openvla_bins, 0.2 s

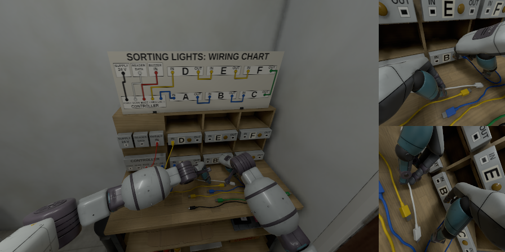R 241 262 842, 37 63 69, -50 -49 72, 70, tips 22 -1 153, 22 122 155, 9 55 93. L 110 310 806, 50 76 42, 1 48 -88, 0, tips 22 -47 154, 25 -68 156, 9 -56 78. Base. Head 0 29. Camera 695, 0 -88 -48

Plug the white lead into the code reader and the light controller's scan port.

129 125 122 128 128 128 121 129 133 128 129 123 128 128 128 128 126 124 126 128 128 128 0 128 128 128 128 128 128 128 128 128 128 128 128 128 128
